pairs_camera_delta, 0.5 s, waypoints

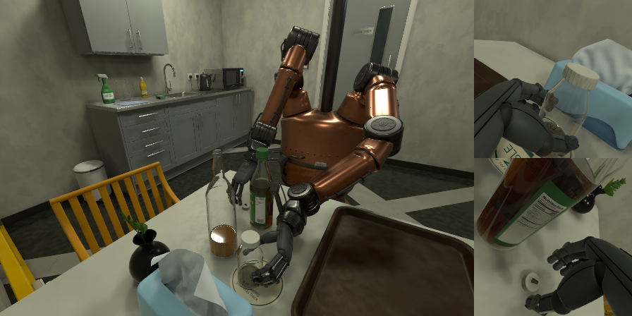R 28 128 687, 4 92 39, -71 30 -64, 50, tips 13 7 105, 18 70 105, 3 69 106, -10 69 102. L 29 218 448, -90 43 -7, -25 -37 89, 51, tips 12 -10 105, 18 -73 105, 4 -73 106, -11 -72 102. Camera 426, -3 -92 -39

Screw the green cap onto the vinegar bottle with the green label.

R: position x=+0 y=+26 z=+11 rotation rx=-0.1 ry=+0.0 rz=+0.0 grip=-4 thumb thumb_x=+0 thumb_y=+3 thumb_z=+0 index index_x=+0 index_y=-1 index_z=+0 middle middle_x=+0 middle_y=-2 middle_z=-1 ring ring_x=+0 ring_y=+0 ring_z=+0 | L: position x=+19 y=-9 z=+1 grip=+30 thumb thumb_x=+1 thumb_y=+21 thumb_z=-2 index index_x=+0 index_y=-17 index_z=-1 middle middle_x=+0 middle_y=-17 middle_z=-1 ring ring_x=+1 ring_y=-17 ring_z=+0
